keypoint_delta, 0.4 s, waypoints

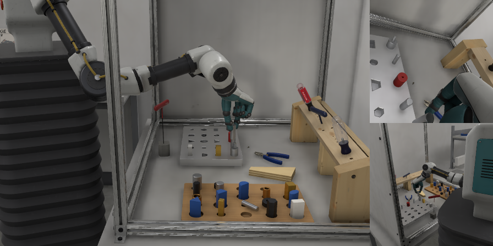R 145 421 1228, 0 100 2, 70 -2 71, 4, tips 15 33 124, 16 58 126, 7 45 62, -10 42 56, -22 42 51. Base. Camera 1315, 0 32 95, 100 1 0

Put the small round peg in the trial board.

R474501605509500503486500506t501513496i502487495m500500500r500500500l500500500 B500500500
